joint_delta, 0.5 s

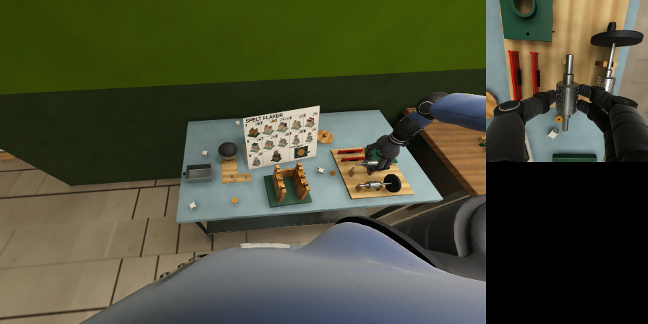R joints 90 91 -117 101 -63 -5 -74, 476 -759 119, 0 0 -100, -99 12 0, 32, tips 0 -28 176, 15 27 178, -15 27 178. Torso joints 925. Base. Camera 123 -27 894, 53 -10 -84, -20 -98 -1

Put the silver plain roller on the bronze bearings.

R522518554564419491543485t500523491i500482494m500482494 B500500500
